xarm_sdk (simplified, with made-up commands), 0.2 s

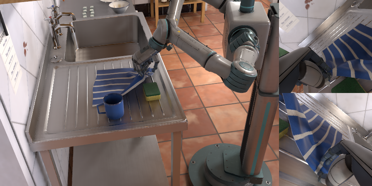R 492 133 910, -1 6 -100, 99 16 0, 26, tips 15 27 122, 24 68 123, 6 67 122, -8 31 78, -18 32 70. L 494 321 1016, -1 0 -100, -96 -29 1, 0, tips 16 -43 122, 23 -56 121, 6 -51 124, -8 -29 64, -17 -31 56. Camera 295 1423 1720, 16 -79 -59, -99 -15 -5
right.set_servo_cartesian([492.2, 132.6, 909.9, 179.8, -3.6, 99.2])
right.set_gripper_position(238)
right.move_thumb(15.1, 26.6, 121.6)
right.move_index(23.7, 68.0, 123.2)
right.move_middle(6.2, 67.3, 122.2)
right.move_ring(-8.2, 31.1, 78.1)
right.move_little(-18.0, 32.3, 70.3)
left.set_servo_cartesian([493.8, 320.5, 1016.2, 179.6, -0.1, -73.3])
left.set_gripper_position(0)
left.move_thumb(16.1, -43.1, 121.9)
left.move_index(22.6, -56.2, 121.5)
left.move_middle(6.4, -50.8, 123.6)
left.move_ring(-7.6, -29.1, 63.9)
left.move_little(-17.0, -31.2, 56.5)

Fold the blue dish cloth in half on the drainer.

right.set_servo_cartesian([490.6, 131.2, 902.3, 180.1, -3.5, 99.2])
right.set_gripper_position(248)
right.move_thumb(15.1, 25.8, 122.2)
right.move_index(24.3, 67.8, 123.2)
right.move_middle(6.0, 68.2, 123.4)
right.move_ring(-8.2, 30.9, 77.6)
right.move_little(-17.7, 32.6, 70.9)
left.set_servo_cartesian([493.8, 320.6, 1016.1, 179.6, -0.1, -73.3])
left.set_gripper_position(2)
left.move_thumb(20.0, -74.4, 103.7)
left.move_index(21.0, -44.2, 117.5)
left.move_middle(3.8, -31.9, 112.5)
left.move_ring(-7.8, -28.8, 62.7)
left.move_little(-16.6, -31.2, 57.1)
